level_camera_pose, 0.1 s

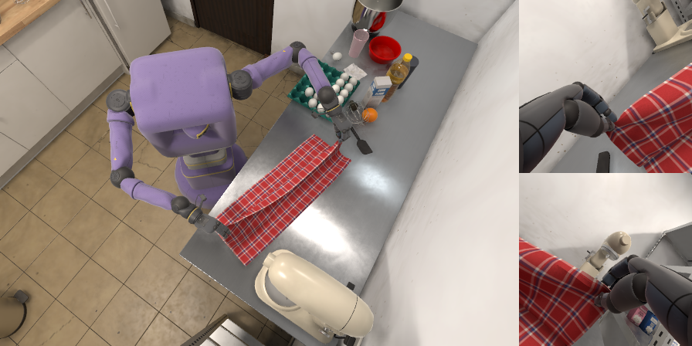R -120 1118 208, 60 68 -41, 56 -73 -40, 0, tips 18 31 107, 26 45 108, 7 45 108. L 374 1105 620, 24 93 -30, -56 38 74, 0, tips 16 -36 106, 26 -42 107, 7 -42 107. Camera 2161, 1 92 38, 100 -1 0
R470780302560568459556427460000t500500500i500500500m500500500 L594776405524593470444538574000t500500500i500500500m500500500

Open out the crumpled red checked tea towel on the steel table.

R471779301561568458555426460000t504538478i500474482m500483491 L594775404524592470444539573000t506465479i500523484m500514493
